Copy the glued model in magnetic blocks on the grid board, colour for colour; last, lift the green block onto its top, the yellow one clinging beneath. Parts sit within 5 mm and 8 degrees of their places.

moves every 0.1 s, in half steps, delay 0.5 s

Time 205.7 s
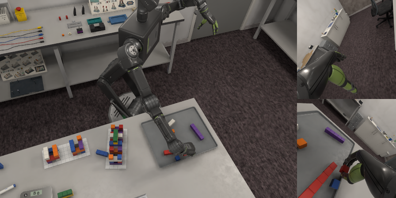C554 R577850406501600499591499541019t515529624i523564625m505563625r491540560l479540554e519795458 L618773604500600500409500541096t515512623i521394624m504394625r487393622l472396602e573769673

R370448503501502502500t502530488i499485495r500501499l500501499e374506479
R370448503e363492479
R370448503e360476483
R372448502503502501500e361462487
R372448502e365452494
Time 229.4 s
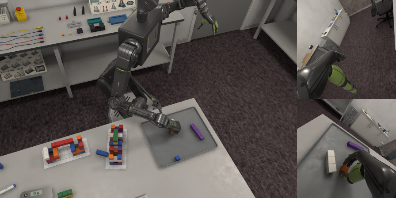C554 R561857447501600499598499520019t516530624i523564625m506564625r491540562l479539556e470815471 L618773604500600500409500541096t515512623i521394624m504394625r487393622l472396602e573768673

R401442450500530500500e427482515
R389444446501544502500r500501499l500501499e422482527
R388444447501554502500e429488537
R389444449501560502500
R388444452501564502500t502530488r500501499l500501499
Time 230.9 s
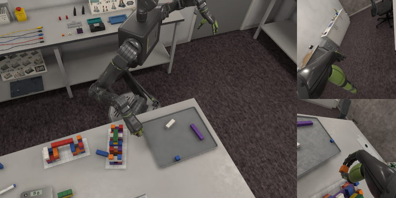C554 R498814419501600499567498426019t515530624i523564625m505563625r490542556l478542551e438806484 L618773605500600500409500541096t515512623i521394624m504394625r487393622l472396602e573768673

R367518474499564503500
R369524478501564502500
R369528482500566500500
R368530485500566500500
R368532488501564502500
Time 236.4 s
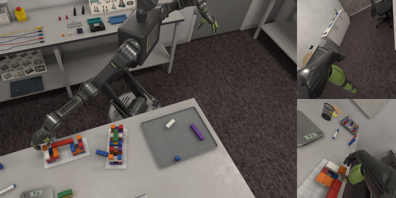C554 R368835403501600498408500461034t515522624i523571625m506571625r490540565l479539559e430796479 L617773604501600500409500541096t515512623i521394624m504394625r487393622l472396602e573768673

hold
hold
R504496500
hold
R503498498
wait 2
R524490501
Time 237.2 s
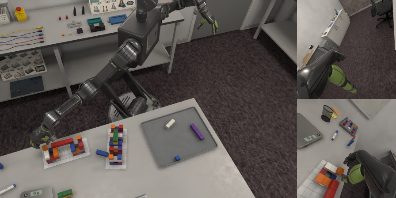C554 R368831403501600498408500461034t515522624i523571625m506571625r490540566l479539559e429795479 L617773604501600500409500542096t515512623i521394624m504394625r487393622l472396602e573768673

R549482500500498500500
R582476499500494500500e514528522
R608474499500488500500
R625472501502480499500
R631472499502474499500i500501500
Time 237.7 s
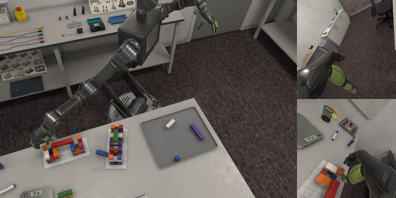C554 R369831403501600498408500461034t515522624i523571625m506571625r490540566l479539559e429795479 L617773604501600500409500541096t515512623i521394624m504394625r487393622l472396602e573768673

R634472500502468499500
R634472500502464499500
R633474498502464499500e516514507
R633472498501464497500e513508499
R634472500501464497500e515506491
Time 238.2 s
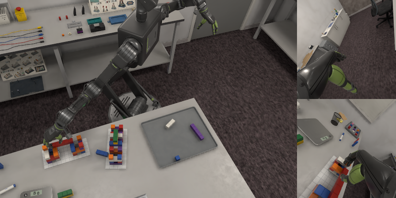C554 R391825403500600498412499453034t515522624i523571625m506571625r490540566l479539559e434803484 L617773604501600500409500541096t515512623i521394624m504394625r487393622l472396602e573768673

R634472500502462499500e516506481
R633474498502462499500e518502472
R633478498502464499500e519500467
R634482497502464499500e523498465
R634492497502464499500e527498464
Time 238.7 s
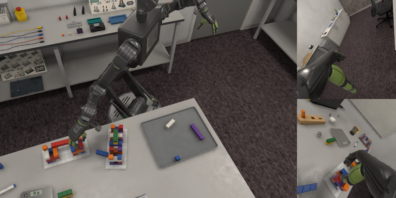C554 R426818402500600498430499428034t515522624i523571625m506571625r490540566l479539559e439808487 L617773605501600500409500541096t515512623i521394624m504394625r487393622l472396602e573768673

R633502498501464497500e528500466
R631512499501464497500
R628528498500464500500
R624540499500464500500
R624550499501464497500
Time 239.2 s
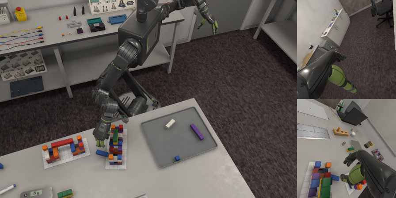C554 R462812402500600499458499409034t515522624i523571625m506571625r490540566l479539559e445809480 L617773605501600500409500541096t515512623i521394624m504394625r487393622l472396602e573768673

R624552499501464497500
R622552500499464498500e540502480
R622552500499464498500
R621552498499464498500
R623552497499464498500
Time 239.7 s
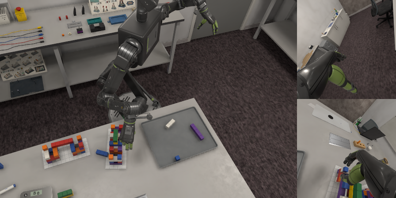C554 R497817402500600499490499401034t515522624i523571625m506571625r490540566l479539559e453810472 L618773604500600500409500541096t515512623i521394624m504394625r487393622l472396602e573768673

R623550497499468498500
R622550500499474498500
R615550500499480498500
R603548500499488498500
R574540499499494498500
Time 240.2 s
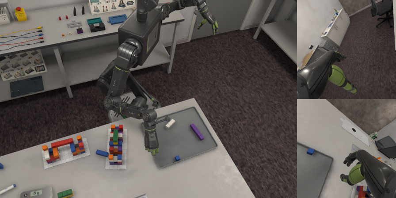C554 R530831402500600500523500403034t515522624i523571625m506571625r490540566l479539559e465811467 L618773604500600500409500541096t515512623i521394624m504394625r487393622l472396602e573768673

R544532499
R516520499
R503506501
hold
hold
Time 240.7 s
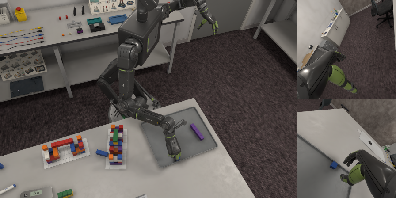C554 R561845401500600500543500410034t515522624i523571625m506571625r490540566l479539559e486811463 L618773604500600500409500542096t515512623i521394624m504394625r487393622l472396602e573768673

hold
hold
R496500500
R493500500
hold
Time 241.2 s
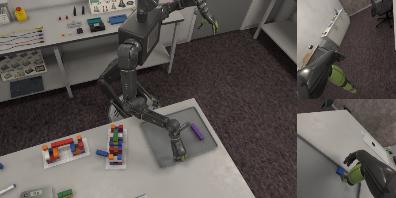C554 R567849401500600499544499410034t515522624i523571625m506571625r490540566l479539559e492811464 L618773604500600500409500542096t515512623i521394624m504394625r487393622l472396602e573768673

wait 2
R500518500502500499500
R500536500502502499500
R498538501
R498528501
R498516501
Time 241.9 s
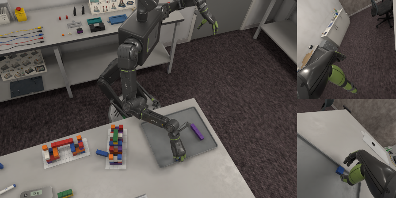C554 R567850401500600499544499410034t515522624i523571625m506571625r490540566l479539559e491812464 L618773604500600500409500541096t515512623i521394624m504394625r487393622l472396602e573768673

hold
hold
hold
hold
Rt500505500i500495500m500495500
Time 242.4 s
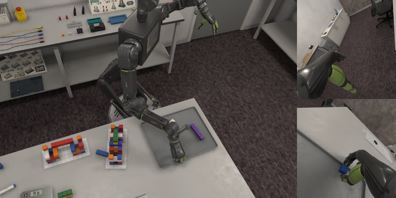C554 R567857401501600500543500410034t515522624i523571625m506571625r490540566l479539559e492813466 L618773604500600500409500541096t515512623i521394624m504394625r487393622l472396602e573768673

hold
Rt500505500i500495500m500500499
Rt500504500i500495500m500502500
Rt500504500i501500500m500502500
Rt500504500
Rt501505499i499495499m500497499r500500499
Rt502516495i498488497m500491497r500500497l500501498
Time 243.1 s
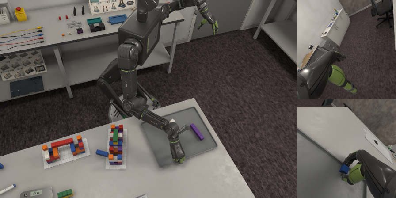C554 R567858401501600500543500410028t515526624i523568625m506568626r490540566l479539559e492813466 L618773604500600500409500542096t515512623i521394624m504394625r487393622l472396602e573768673

Rt503526489i497483494m499487495l501500497
Rt503527488i498481493m499488495r500500497l501500497
R497496499t503527489i498480494m499487496r500500497l501500498
R497484499l500500498
R498472501t502527489r500500497l500500498
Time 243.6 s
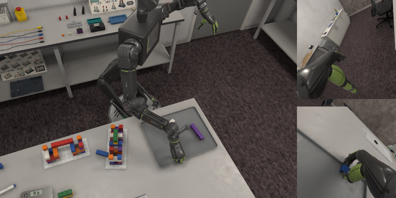C554 R567858401501600500543500410024t515530625i524567626m506569625r490540566l479539559e492813466 L618773604500600500409500542096t515512623i521394624m504394625r487393622l472396602e573768673

R498460501i497482494m500488495l500500498
R496454500r500500497l500501498
R478446499
R454444498500504500500
R420446495500510500500r499501498l500501498
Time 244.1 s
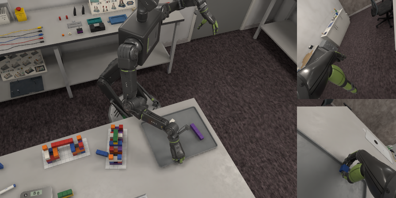C554 R567857401501600500543500410019t515532624i524565626m506566625r491540561l479539555e492813466 L618773604500600500409500541096t515512623i521394624m504394625r487393622l472396602e573768673

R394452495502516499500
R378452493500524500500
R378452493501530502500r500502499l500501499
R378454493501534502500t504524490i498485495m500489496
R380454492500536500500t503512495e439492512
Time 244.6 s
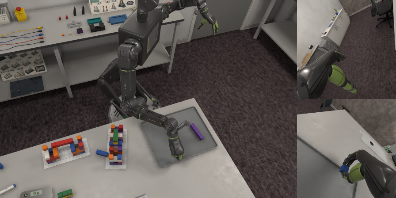C554 R562844401501600499542499409019t515532624i524565626m506566625r491540558l479540553e487811464 L618773604500600500409500542096t515512623i521394624m504394625r487393622l472396602e573768673

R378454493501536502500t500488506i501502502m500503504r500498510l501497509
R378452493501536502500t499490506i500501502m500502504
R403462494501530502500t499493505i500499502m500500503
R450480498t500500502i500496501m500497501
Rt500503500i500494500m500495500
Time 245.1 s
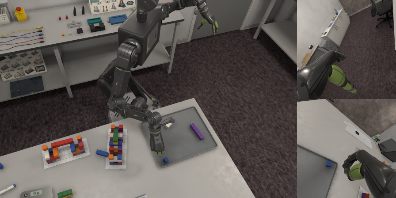C554 R532832399501600499520499402000t515549618i523555623m506556621r490542556l478542551e468811466 L618773604500600500409500542096t515512623i521394624m504394625r487393622l472396602e573768673

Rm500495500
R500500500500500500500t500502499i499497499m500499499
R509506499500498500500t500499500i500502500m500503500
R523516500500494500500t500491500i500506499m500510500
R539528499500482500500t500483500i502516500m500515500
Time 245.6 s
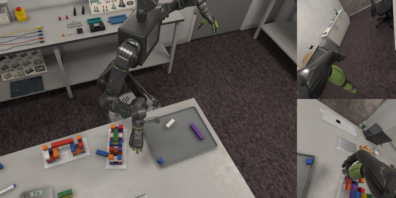C554 R506822398501600499494499400000t515541625i524555626m506556625r490540566l479539559e457810469 L617773604500600500409500541096t515512623i521394624m504394625r487393622l472396602e573768673

R553538495500466500500t500483500i500517500m500514500
R564548493500454500500
R570554495499446498500
R572556495499444498500
R575556496499444498500
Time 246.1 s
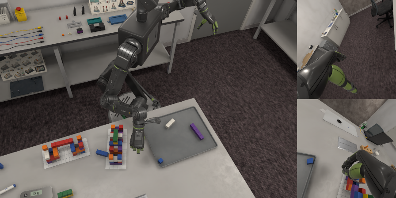C554 R508823398501600499496499400001t515540624i524553626m506557625r490540566l479539559e458810469 L618773604500600500409500542096t515512623i521394624m504394625r487393622l472396602e573768673

R570552495499450498500
R561548496499458498500
R546540498499472498500
R529534498499486498500
R513522499
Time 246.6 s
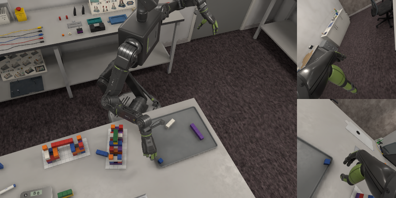C554 R525837397500600500537500407033t515523624i524570626m506571625r490540566l479539560e460809467 L618773604500600500409500542096t515512623i521394624m504394625r487393622l472396602e573768673

hold
hold
R498498501
hold
R498504501
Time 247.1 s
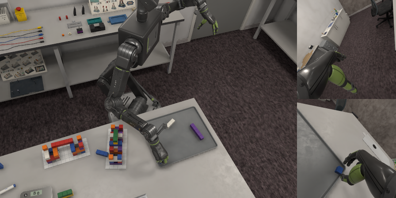C554 R540849395500600500565499424033t515522624i524570626m506571625r490540566l479539560e466808463 L618773604500600500409500542096t515512623i521394624m504394625r487393622l472396602e573768673

R499522503
R498536504
R499536503
R498526501
R498512501
hold
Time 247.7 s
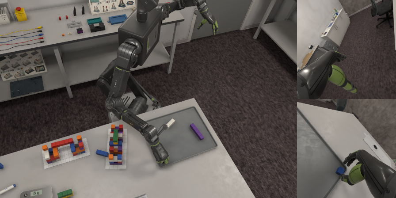C554 R540851395501600499565499424033t515522624i524570626m506571625r490540566l479539560e466809463 L618773604500600500409500542096t515512623i521394624m504394625r487393622l472396602e573768673

hold
hold
hold
R500498500t500506500i500494500m500495500
hold
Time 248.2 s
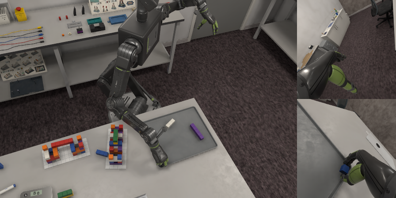C554 R540858396501600499565499424033t515522624i524570626m506571625r490540566l479539560e467810465 L618773604500600500409500541096t515512623i521394624m504394625r487393622l472396602e573768673

Rt500505500i500494500m500495500
Rt500505500i500494500m500495500
Rt500499500i500499500m500495500
Rt501508498i499495499m500497499
Rt502520493i498490496m500493496r500500498l500500498
Rt503531488i498485494m499488494r500500497
R497494499t503531488i498484494m499487494r500500497l501500497
